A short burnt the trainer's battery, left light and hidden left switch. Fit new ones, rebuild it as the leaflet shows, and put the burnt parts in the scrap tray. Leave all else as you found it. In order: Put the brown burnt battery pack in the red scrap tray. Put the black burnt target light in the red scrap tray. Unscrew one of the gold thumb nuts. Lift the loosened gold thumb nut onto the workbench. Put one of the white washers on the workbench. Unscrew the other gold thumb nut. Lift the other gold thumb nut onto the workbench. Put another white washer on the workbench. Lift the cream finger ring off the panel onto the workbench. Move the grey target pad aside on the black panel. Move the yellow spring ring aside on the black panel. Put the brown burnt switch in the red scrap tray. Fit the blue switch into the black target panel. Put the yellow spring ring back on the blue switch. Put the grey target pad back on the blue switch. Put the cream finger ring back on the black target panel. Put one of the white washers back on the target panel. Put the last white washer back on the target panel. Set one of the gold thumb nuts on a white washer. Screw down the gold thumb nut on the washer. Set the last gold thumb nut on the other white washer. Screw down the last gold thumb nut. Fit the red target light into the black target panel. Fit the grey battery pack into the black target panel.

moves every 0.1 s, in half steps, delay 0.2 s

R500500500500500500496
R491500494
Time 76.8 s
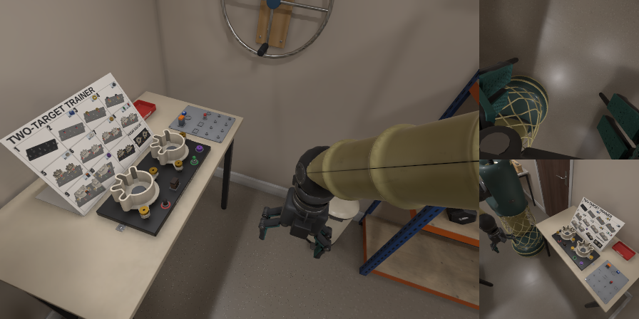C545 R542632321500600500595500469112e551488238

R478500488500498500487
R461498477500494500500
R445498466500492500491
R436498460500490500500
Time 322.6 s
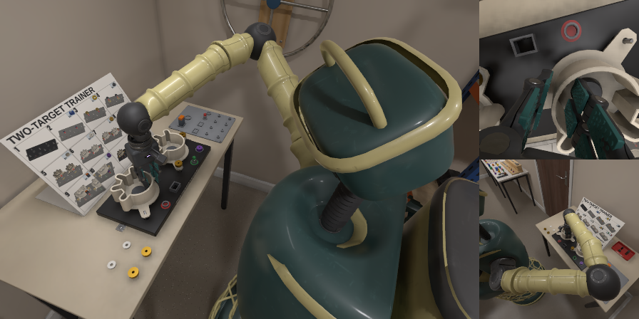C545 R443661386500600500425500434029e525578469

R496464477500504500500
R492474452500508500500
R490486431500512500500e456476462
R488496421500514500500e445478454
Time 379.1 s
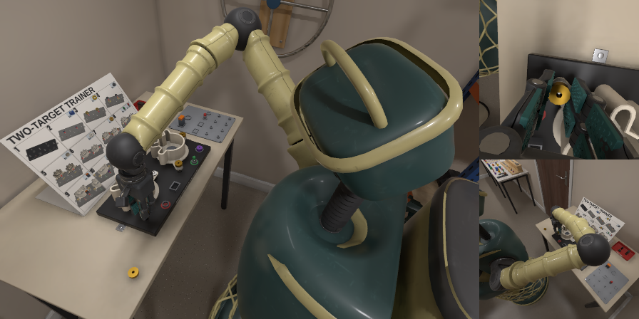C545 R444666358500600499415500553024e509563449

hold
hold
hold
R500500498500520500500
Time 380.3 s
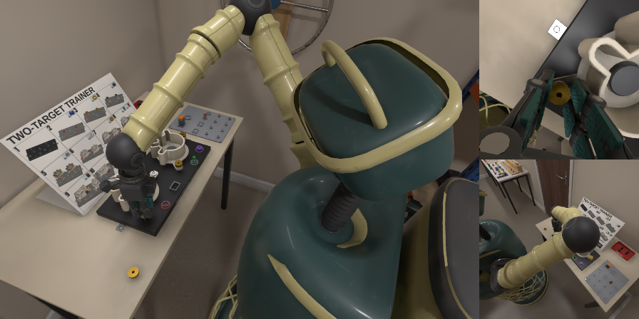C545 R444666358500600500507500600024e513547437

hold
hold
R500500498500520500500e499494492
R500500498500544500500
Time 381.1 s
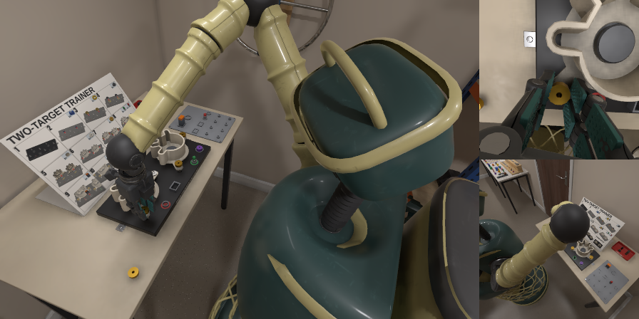C545 R444666358500600500559500581024e515539427

R500498498500570500500
R500498498500552500500e506476456
R500498498500528500500
R500498498500510500500
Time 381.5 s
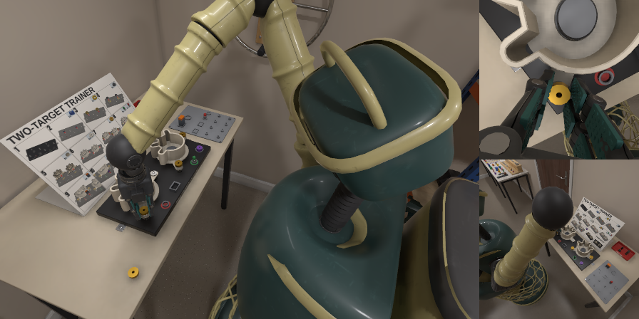C545 R444666358500600500596500528024e517528412

hold
hold
R500498498500520498500
R500498498500544498500e503482462
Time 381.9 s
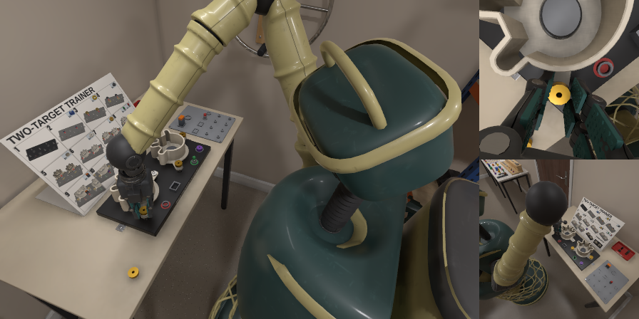C545 R444666358500600500598500519024e517528411

R500498498502564500500e506474446
R500498498500578500500
R500498498500584500500
R500498498502582500500e511474419
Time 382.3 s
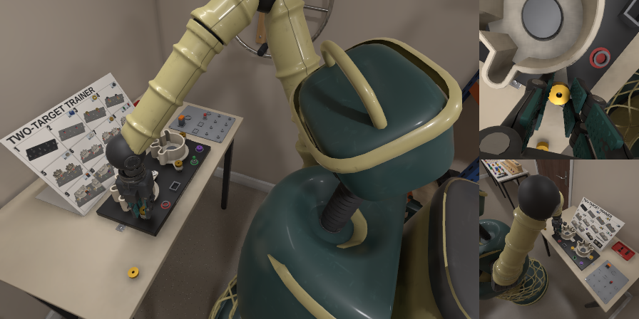C545 R444666358500600500599500489024e518524404

R500498498502568498500
R500498498500552500500
R500498498500530500500
hold
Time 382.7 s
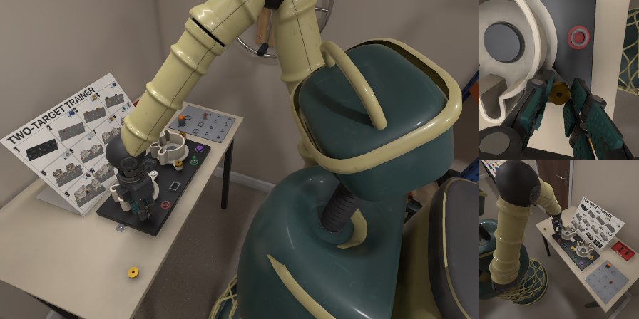C545 R444666358500600500573500431024e520518385

hold
R500498498500498500514
R500498498500498500506
hold
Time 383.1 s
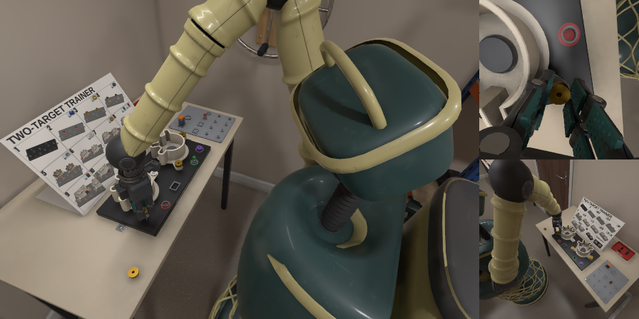C545 R444666358500600500566500425024e520518384

hold
R500498500500498500500
R500498500500484500500
R500496500500468500500
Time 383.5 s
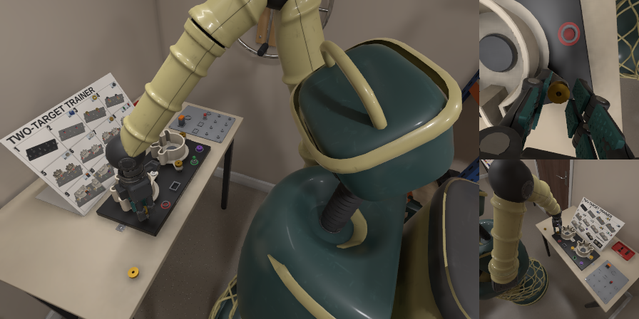C545 R444665358500600500567500425031e520518384

R500498502500456500500e498510544
R500500500500446500500
R500500500500430500500e492522568
R500500498500416500500e489530581
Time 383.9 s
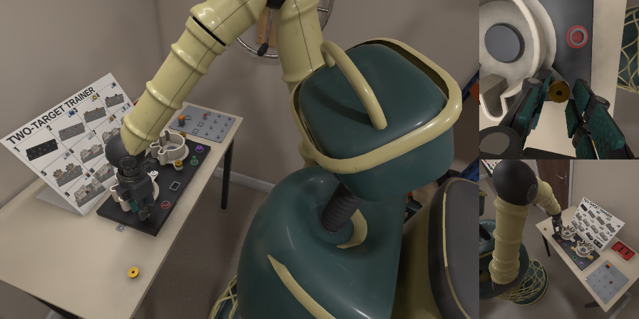C545 R444665358500600500581500441031e520519389

R500500500500410500500
R500502500500410500500e489540581
R500500498500410500500
R500500500500408500500e486546577
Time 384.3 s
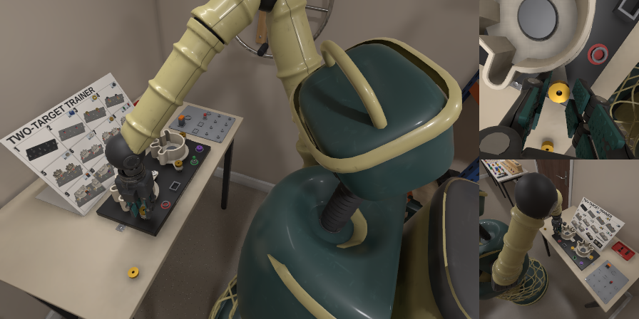C545 R444665358500600500600500499031e518525405

R500500500500408500500
R500502500500410500500e486550569
R500502500500410500500
R500500500500410500500e487552561
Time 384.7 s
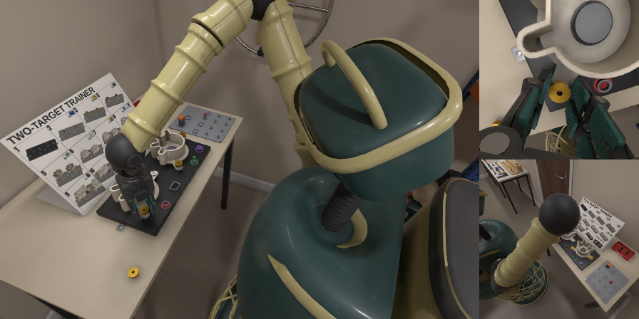C545 R444665358500600500577500564031e516535422

R500500498500408500500
R500500500500412500500e489550549
R500500500500424500500
R500500500500440500500e491534529
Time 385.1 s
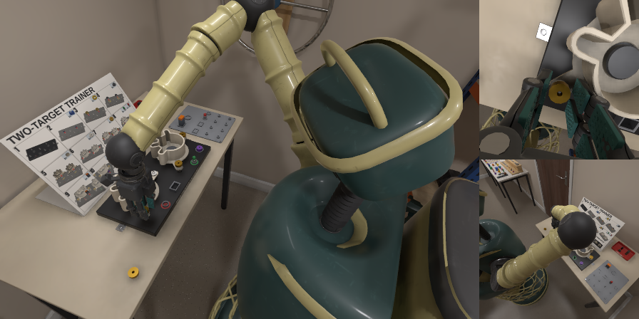C545 R444665358500600500517500599031e513546436

R500502498500454500500
R500506498500464500500
R500504500500478500500
R500500500
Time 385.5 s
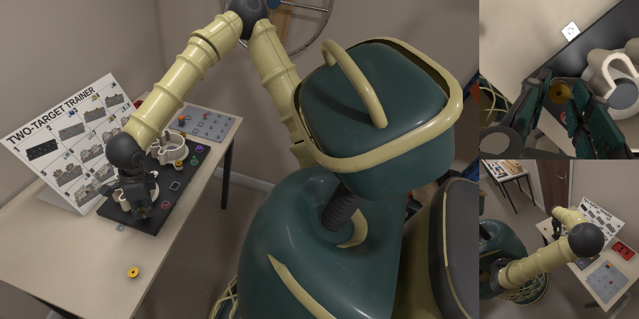C545 R444665358500600500469500595031e511554443

hold
hold
R500500500500502500470
hold
hold
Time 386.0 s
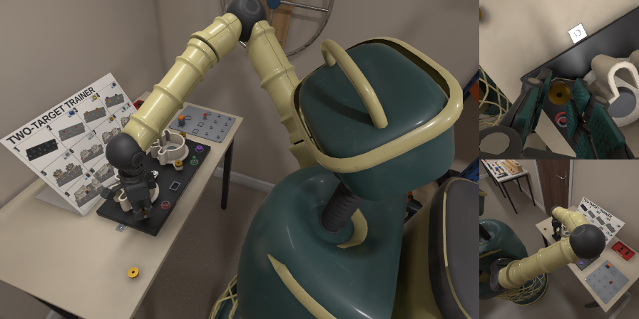C545 R444666358500600500460500591031e511555444

hold
R500500498500502500500
R500500498500516500500e501496496
R500500498500532500500
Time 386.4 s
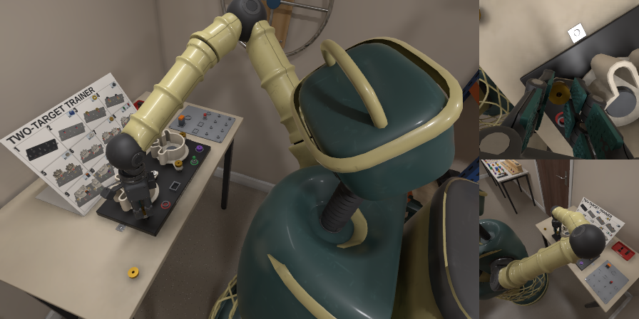C545 R444666358500600500460500592024e511555444

R500500498500548500500e504476478
R500500498500560500500
R500500498500564500500e508468469
R500500498500562500500
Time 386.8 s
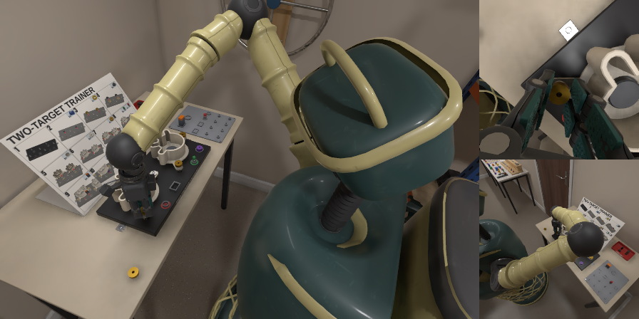C545 R444666358500600500482500598024e511552441

R500500498500554500500
R500500498500542500500e504480478
R500500498500524500500
hold
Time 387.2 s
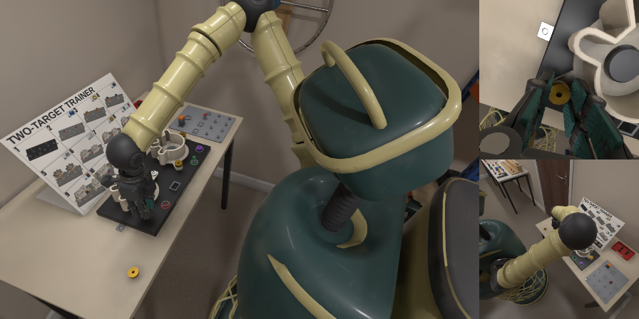C545 R444666358500600500526500597024e513545434

R500500498500504500500
hold
hold
R500500498500508500500
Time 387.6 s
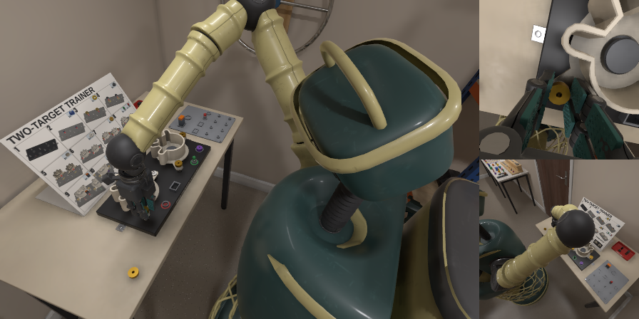C545 R444666358500600500536500593024e513543433

R500500498500514500500
R500500498500522500500
R500498498500526500500
R500500498500522500500
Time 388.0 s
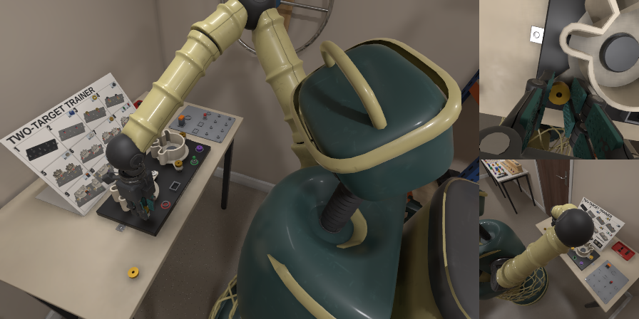C545 R444666358500600500541500591024e514542431

R500500498500518500500e501496496
R500500498498512500500
hold
hold
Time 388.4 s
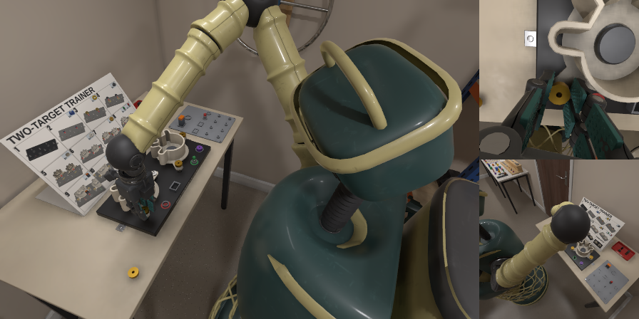C545 R444666358500600501552500585024e514540429

R500500498500510500500
R500500498500516500500
R500500498500520500500
R500500498498520500500
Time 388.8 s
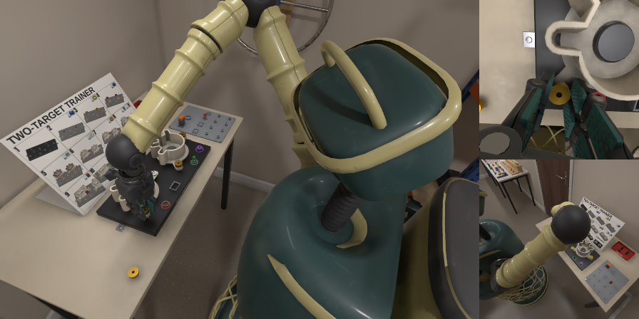C545 R444666358500600500555500583024e514540429

hold
hold
hold
R500500498500504500500
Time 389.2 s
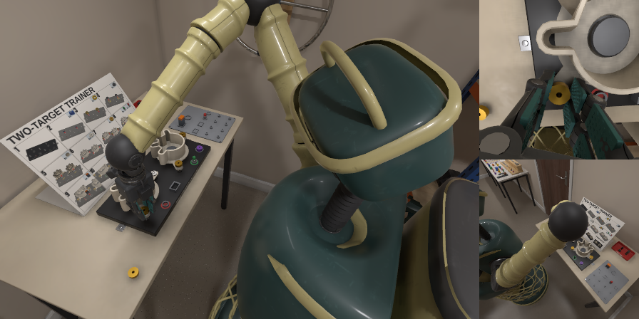C545 R444666358500600500563500578025e514539427

hold
hold
R500498498
R500496498
hold
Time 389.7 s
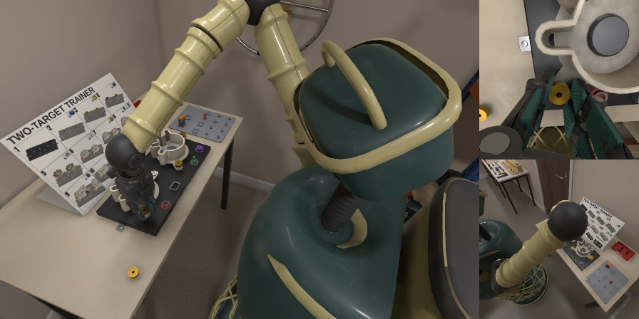C545 R444666358500600500564500577025e514538427

hold
hold
hold
hold
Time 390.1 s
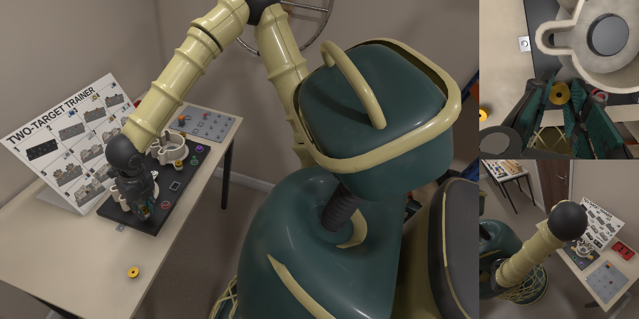C545 R444666358500600500564500577025e514538427

R500496498500502500514
R500496498500502500505
hold
hold
